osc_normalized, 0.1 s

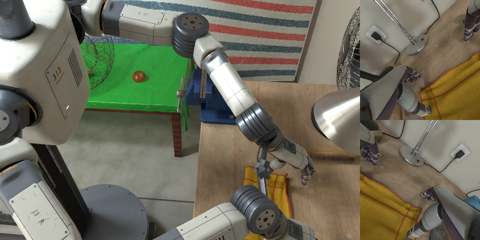R 687 -262 451, 0 0 -100, 100 -1 0, 96, tips 15 -9 124, 21 101 126, 4 103 125, -13 103 122, -28 103 103. L 695 -66 440, 1 0 -100, -100 2 -1, 80, tips 15 0 125, 21 -94 126, 4 -94 125, -12 -95 121, -28 -95 107. Base. Camera 508 -594 1252, -12 65 -75, 99 13 -4

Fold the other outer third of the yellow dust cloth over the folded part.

[0.000, 0.000, 0.000, 0.000, 0.000, 0.000, -1.00, 0.000, 0.000, 0.000, 0.000, 0.000, 0.000, 0.000, 0.000, 0.000, 0.000, 0.000, 0.000, 0.000, 0.000, 0.000, 0.001, -0.001, 0.002, 0.000, 0.000, 0.000, -0.65, 0.000, 0.000, 0.000, 0.000, 0.000, 0.000, 0.000, 0.000, 0.000, 0.000, 0.000, 0.000, 0.000, 0.000, 0.000, 0.000, 0.000, 0.000]
